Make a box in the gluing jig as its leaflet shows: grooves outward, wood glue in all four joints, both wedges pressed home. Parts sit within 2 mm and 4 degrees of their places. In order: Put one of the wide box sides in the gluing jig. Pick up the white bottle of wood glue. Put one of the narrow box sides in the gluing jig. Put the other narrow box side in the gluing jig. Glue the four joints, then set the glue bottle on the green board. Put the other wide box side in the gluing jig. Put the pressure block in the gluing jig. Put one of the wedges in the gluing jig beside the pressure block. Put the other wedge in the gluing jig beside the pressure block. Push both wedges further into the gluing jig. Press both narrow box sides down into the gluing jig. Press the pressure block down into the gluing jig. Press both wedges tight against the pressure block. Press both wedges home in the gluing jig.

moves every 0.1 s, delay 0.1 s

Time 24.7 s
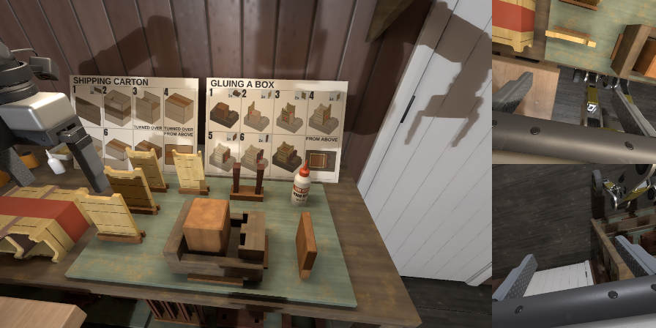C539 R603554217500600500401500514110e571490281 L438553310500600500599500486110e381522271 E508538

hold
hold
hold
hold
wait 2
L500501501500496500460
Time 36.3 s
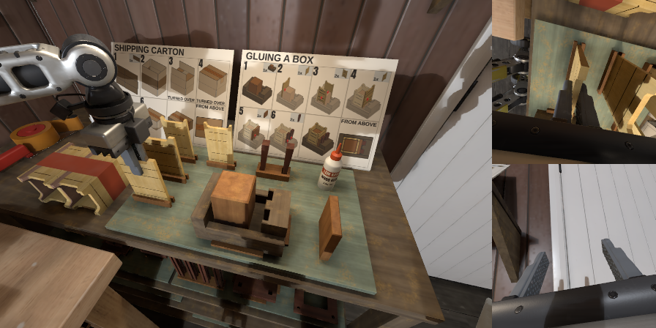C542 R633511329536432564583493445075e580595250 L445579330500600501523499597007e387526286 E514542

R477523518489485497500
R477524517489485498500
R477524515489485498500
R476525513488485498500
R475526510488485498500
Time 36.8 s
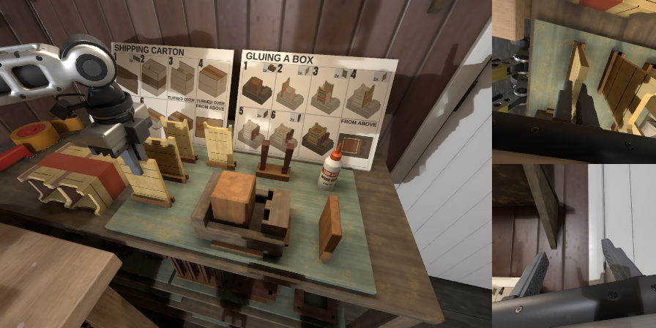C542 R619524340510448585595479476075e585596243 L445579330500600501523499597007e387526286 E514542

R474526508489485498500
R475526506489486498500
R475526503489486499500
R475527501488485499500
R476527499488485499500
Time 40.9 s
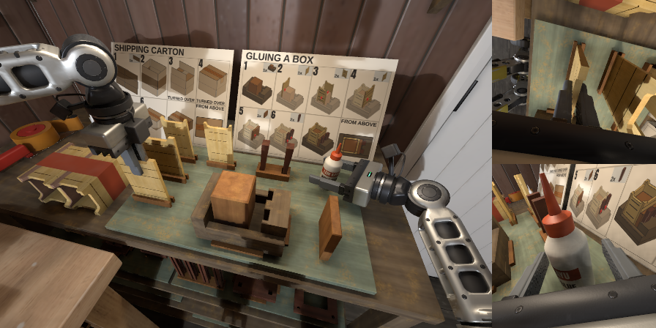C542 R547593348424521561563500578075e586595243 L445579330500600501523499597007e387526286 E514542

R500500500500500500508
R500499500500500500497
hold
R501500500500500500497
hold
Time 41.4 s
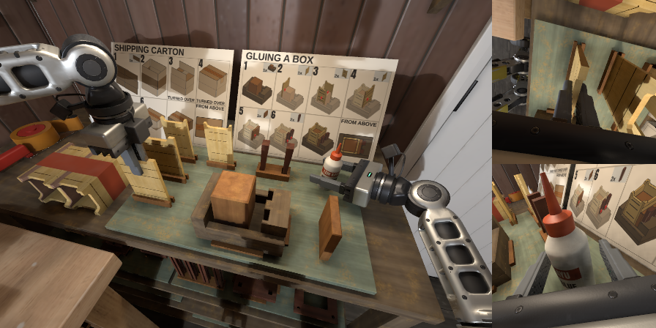C542 R547593348424521561563500578068e586595243 L445579330500600501523499597007e387526286 E514542

R500500500500500500497
hold
R500500500500500500497
hold
R500500500500500500497
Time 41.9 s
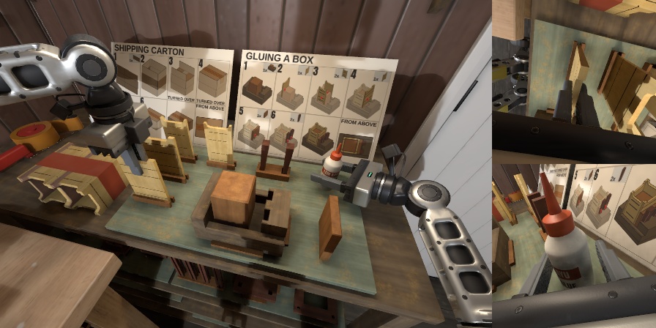C542 R547593348424520561563500578059e586595243 L445579330500600501523499597007e387526286 E514542

hold
R500500500500500500497
hold
R500500500500500500497
hold
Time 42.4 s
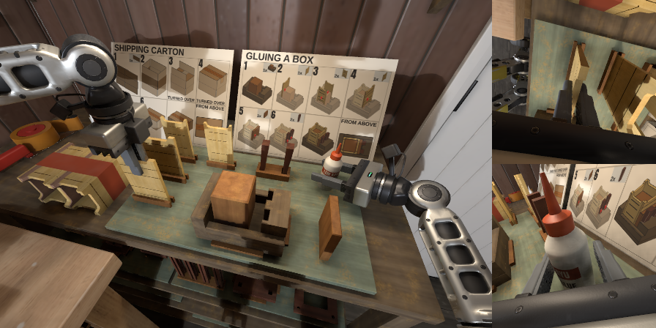C542 R547593348424520561563500578053e586595243 L445579330500600501523499597007e387526286 E514542

R500500500500500500497
hold
R500500500500500500497
hold
R500500500500500500497
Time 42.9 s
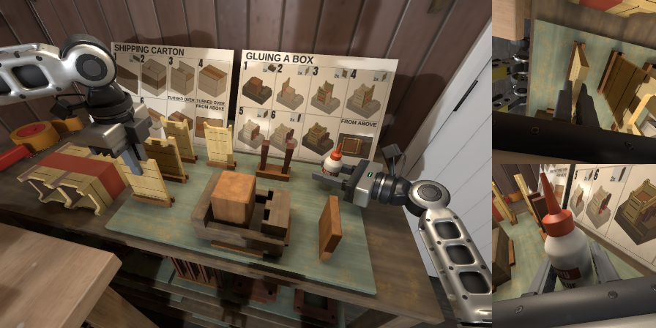C542 R547593348424520561563500578044e586595243 L445579330500600501523499597007e387526286 E514542

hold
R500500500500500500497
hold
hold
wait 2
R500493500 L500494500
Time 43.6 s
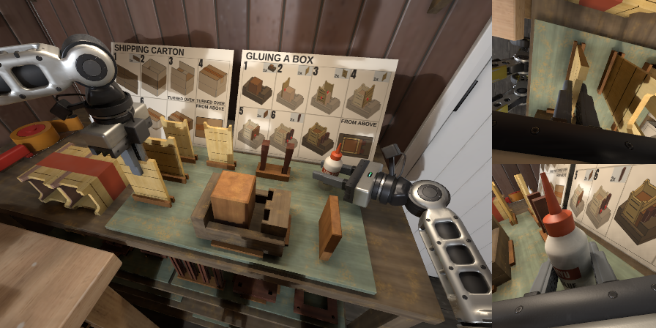C542 R547593348424520561563500578039e586595243 L445579330500600501523499597007e387526286 E514542

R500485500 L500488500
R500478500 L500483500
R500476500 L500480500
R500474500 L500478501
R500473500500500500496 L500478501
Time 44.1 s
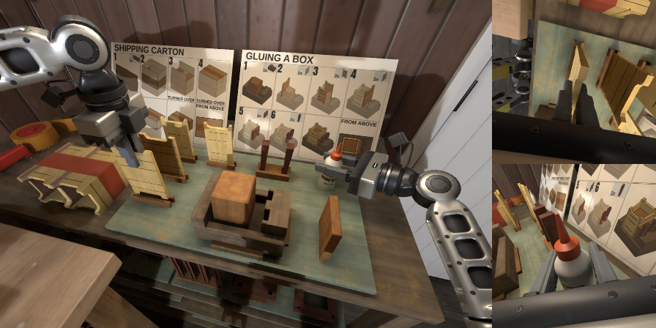C542 R547587348424521561563500578041e588594245 L445573330500600501523499597007e388524286 E514542

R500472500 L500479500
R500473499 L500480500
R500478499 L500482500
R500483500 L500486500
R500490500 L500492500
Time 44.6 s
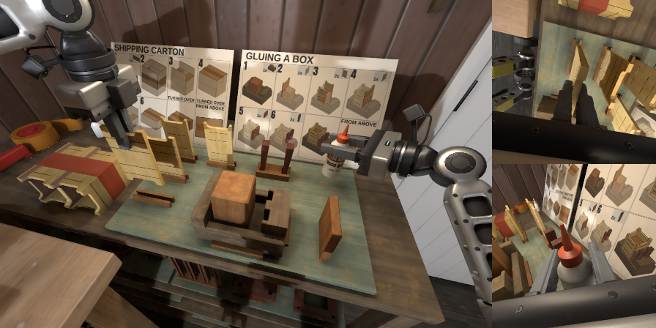C542 R547571348424521561563500578039e591590248 L445561330500600501523499597007e389521287 E514542

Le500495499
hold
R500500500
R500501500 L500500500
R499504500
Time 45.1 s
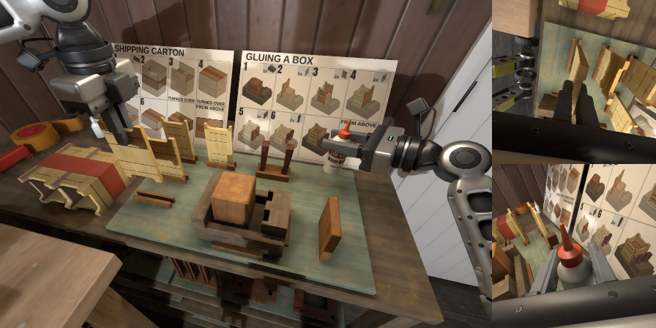C542 R547569348424521561563500578039e592589249 L445559330500600501523499597007e389520287 E514542

R499509500
R500513500
R500515500
R500516500
R500517500
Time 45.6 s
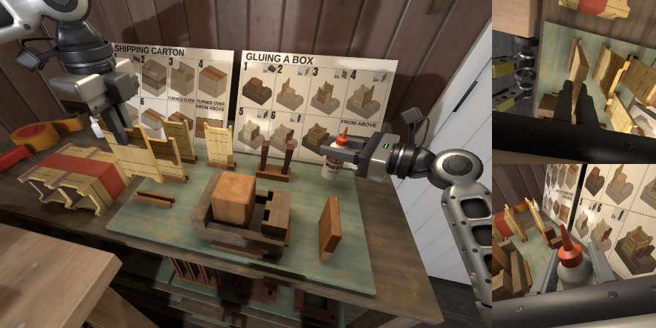C542 R547574348424520561563500578039e591591247 L445559330500600501523499597007e389520287 E514542

R500516500
R500516500
R500513500
R500510500
R500506500
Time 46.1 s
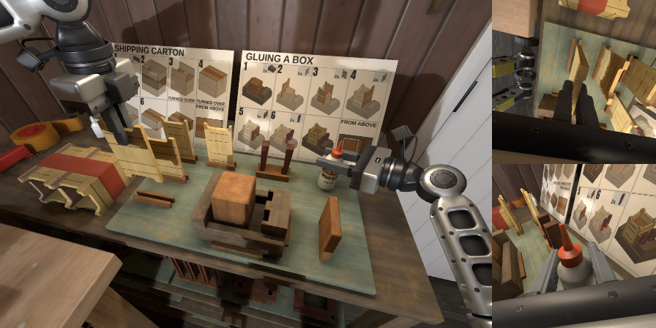C542 R547583348424520561563500578039e588593245 L445559330500600501523499597007e389520287 E514542

hold
hold
R500501500500500500505
hold
hold
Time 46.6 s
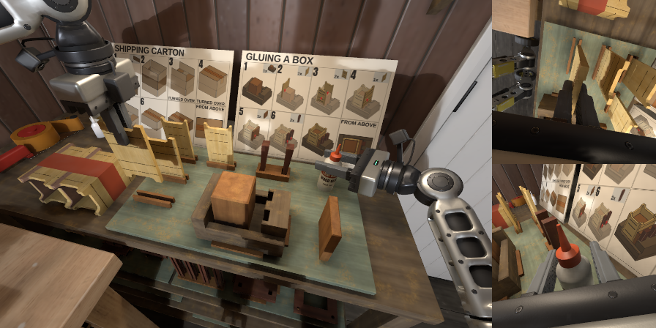C542 R547585348424520561563500578044e588594245 L445559330500600501523499597007e389520287 E514542

hold
R500503499
R500508499
R500513500
R500516500
R500516500
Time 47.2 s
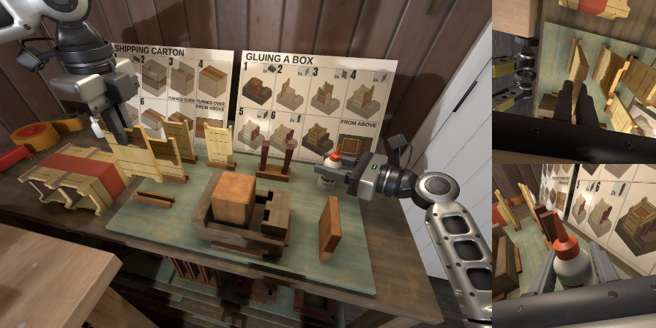C542 R547588348424520561563500578044e587594244 L445559330500600501523499597007e389520287 E514542

R501515500
R501511500
R500505500
hold
hold
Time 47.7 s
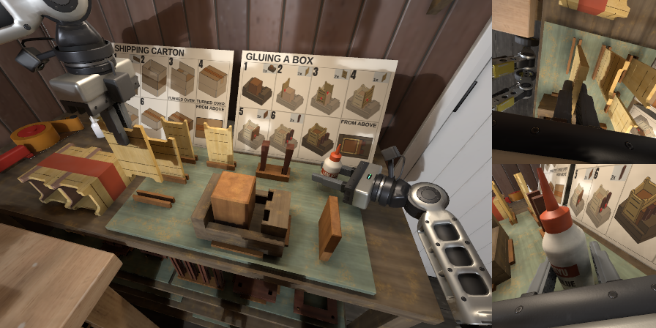C542 R547595348424520561563500578044e586596243 L445559330500600501523499597007e389520287 E514542

R500500500500500500497
R500500500500500500496
R500500500500500500497
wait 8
R500497500
R500494500
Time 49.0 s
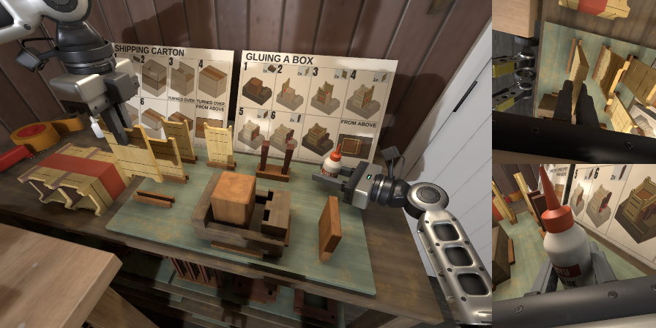C542 R547595348424520561563500578039e586596243 L445559330500600501523499597007e389520287 E514542

R500491500
R500490500
R500491500
R500493500
R500496500
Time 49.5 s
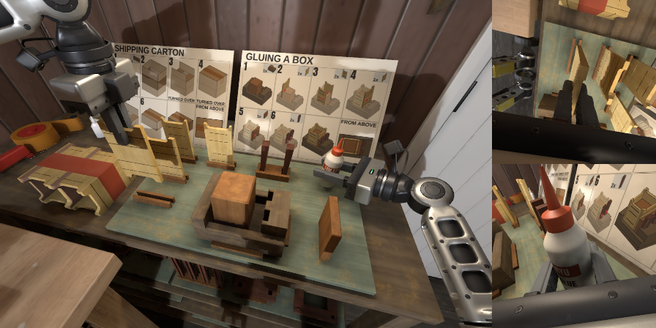C542 R547591348424520561563500578039e587595243 L445559330500600501523499597007e389520287 E514542

hold
hold
L502492497503501498500
L503483493506503495500
R500499499 L506473489510505492500
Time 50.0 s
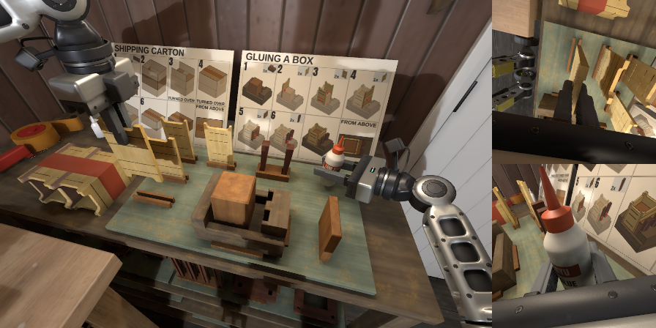C542 R547590348424520561563500578039e587595244 L445558329501600502524497597007e388520286 E514542

L509469487513506490500
L511474489514507490500
L511483493513507490500
L513491497513507490500
L516496499514507489500
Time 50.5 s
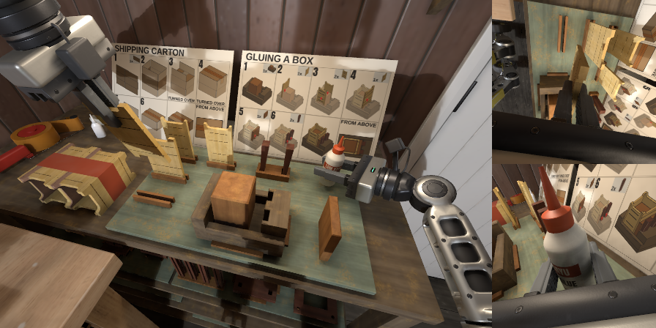C542 R547589348424520561563500578039e587595244 L450545324519595524532471590007e383522277 E514542

L520498501514507489500
R500500500 L523497502514506489500
L525497503514506490500
L526497502514507490500
L527497503514507489500
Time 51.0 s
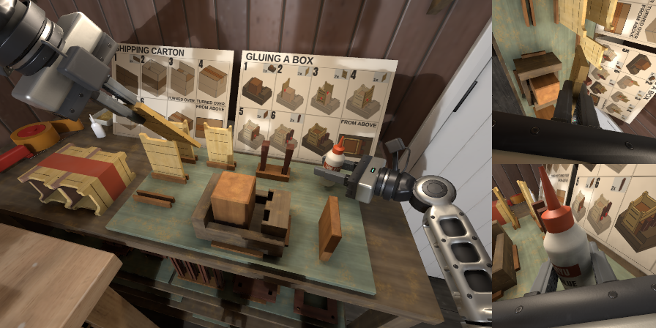C542 R547590348424520561563500578039e587595244 L461543325541580544533442574007e379526271 E514542

L527497503514507489500
L526497504514507489500
L525497504514507489500
L523499505514507490500
L522500506514506490500
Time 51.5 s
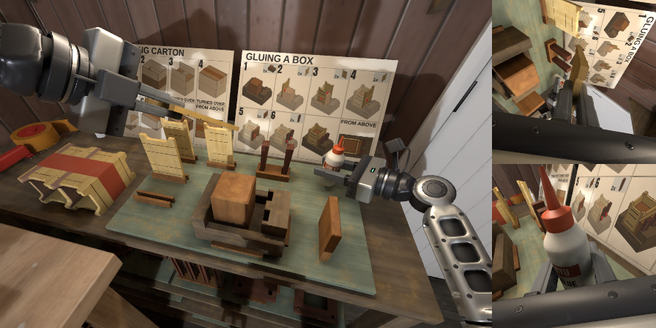C542 R547590348424520561563500578039e587595244 L474542327560559555529421554007e378529268 E514542

L522502507514506489500
L522504506514507489500
L520506505513506490500
L518508505512505492500
L515507505510505493500
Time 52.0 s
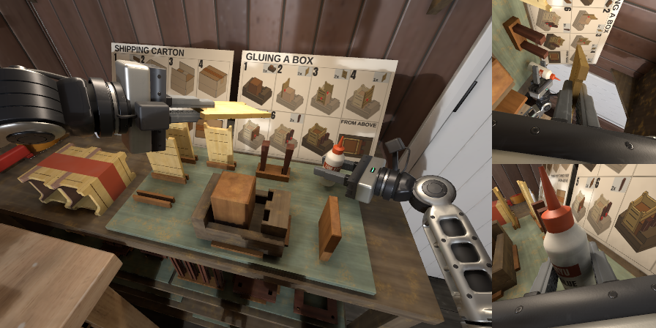C542 R547590348424520561563500578039e587595244 L488543330576528558515404525007e379531271 E514542

L510505504507504495500
L507504503505502496500
L507503503505502497500e504511507
Re503500500 L508503502505502497500
L508503502505502497500
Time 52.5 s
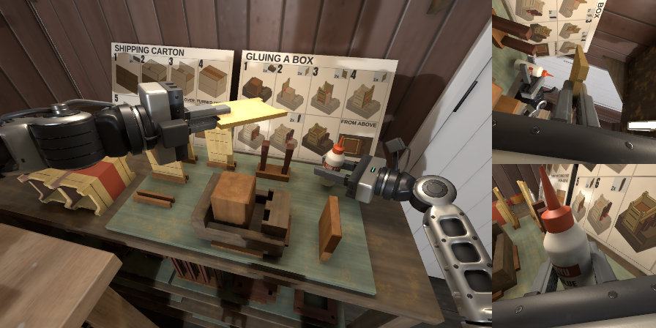C542 R547589348424520561563500578039e587594244 L494545332582513555507401511007e381533276 E514542

L507503503505502496500
L507505505506503495500
L507505505506503495500
L504503503
hold
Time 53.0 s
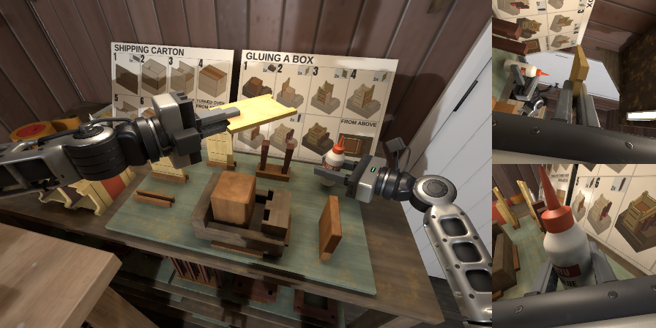C542 R547589348424520561563500578039e588594243 L498548334585501552500400501007e384547278 E514542

hold
R500490500 L500500499
R500478500499500500500
R500465499
R499457499499500500500
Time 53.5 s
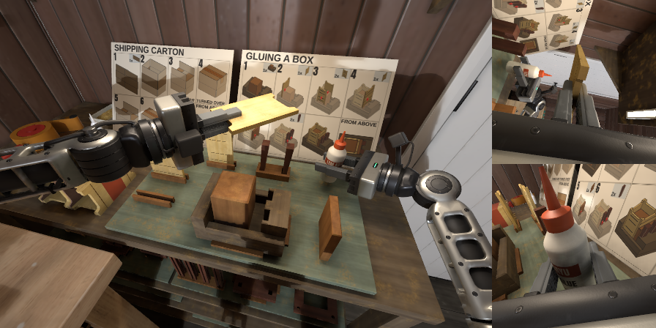C542 R547585348424521561563500578039e589593245 L498548334585500552500400500007e384548278 E514542

R498453499
R497453499
R496454500502499498500
R493455500505497495500
R489459501509496492500
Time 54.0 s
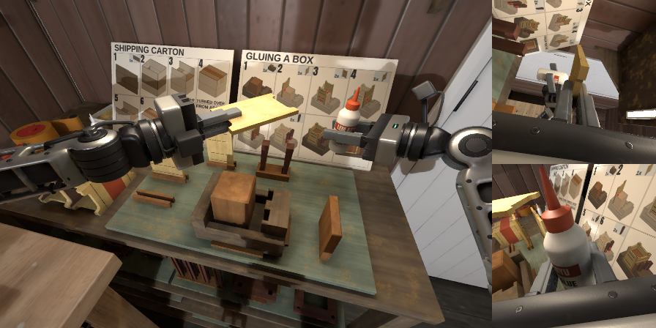C542 R546563347424521561563500578039e594586252 L498548334585500552500400500007e384548278 E514542

R486464502512495490500
R484470503513495489500
R484476503513495488500
R484480503513495488500
R485483504513494488500
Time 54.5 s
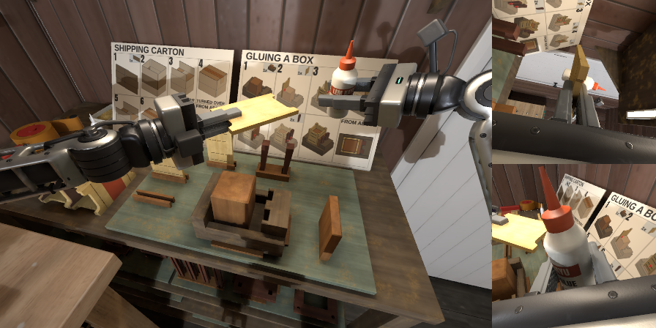C542 R538542348423524559552472580039e595576263 L498548334585500552500400500007e384548278 E514542

R486485504513494489500
R487488503512495490500
R492493502507497493500
hold
R500499500
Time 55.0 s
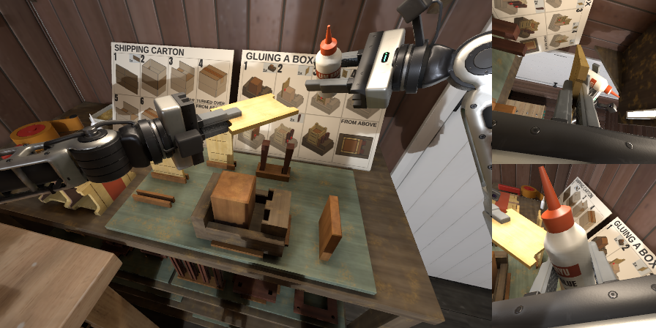C542 R531535350422526557537446576039e593570270 L498548334585500552500400500007e384548278 E514542

hold
R499499500501500500500
R495495502506498495500
R490492504511495491500
R489491505513494489500
R490493505513495488500
